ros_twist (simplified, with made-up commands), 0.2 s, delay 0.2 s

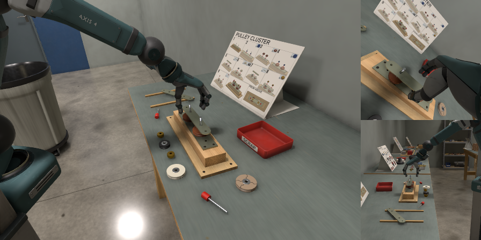R 360 -473 139, 1 -1 -100, 51 -86 1, 60, tips 15 9 125, 21 85 125, 4 84 125. Base. Camera -323 -593 505, 84 20 -51, 19 -98 -7

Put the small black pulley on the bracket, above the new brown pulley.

twist: {linear: {x: -0.064, y: 0.135, z: -0.058}, angular: {x: -0.01, y: 0.02, z: 0.02}}
gripper: {position: 0.061}
thumb: {thumb_x: 0.000, thumb_y: 0.000, thumb_z: 0.000}
index: {index_x: 0.000, index_y: 0.000, index_z: 0.000}
middle: {middle_x: 0.000, middle_y: 0.000, middle_z: 0.000}
cmd_vel: {linear: {x: 0.000, y: 0.000}, angular: {z: 0.00}}
